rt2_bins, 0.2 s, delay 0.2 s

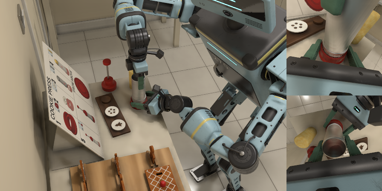R 467 -138 126, 0 1 -100, 28 96 0, 56. L 466 -136 26, 37 -85 -37, -92 -40 0, 68. Base. Camera 1039 791 1135, -38 -60 -71, -84 54 -1

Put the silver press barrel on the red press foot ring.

0 128 128 128 127 129 44 140 128 128 128 128 128 128 120 128 128 128
